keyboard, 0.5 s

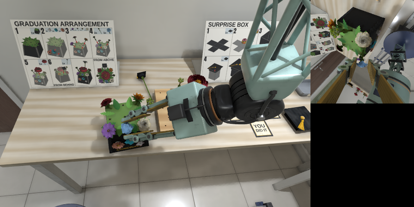R -43 473 265, -76 64 12, 21 41 -89, 38. Base. Camera 671, 5 80 60, 100 -6 0

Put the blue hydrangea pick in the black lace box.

> a1 f17 w9 x14
